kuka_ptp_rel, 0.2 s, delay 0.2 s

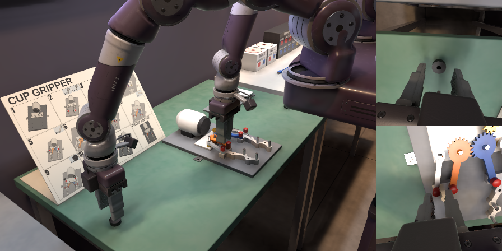R joints -51 49 28 85 0 18 51, 312 129 81, 1 1 -100, 0 -100 -1, 21. L joints 46 59 25 69 0 27 36, 375 515 54, 0 0 -100, 99 -14 0, 44. Torso joints 921. Base. Camera -127 858 571, 54 -69 -47, -79 -61 -2

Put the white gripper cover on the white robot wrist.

R: PTP_REL {A1 5.46, A2 -1.87, A3 1.64, A4 2.79, A5 0.87, A6 -2.21, A7 -5.83}
R: GRIP(69.8)
L: PTP_REL {A1 0.04, A2 0.01, A3 0.00, A4 -0.01, A5 0.03, A6 0.00, A7 -0.07}
L: GRIP(44.5)
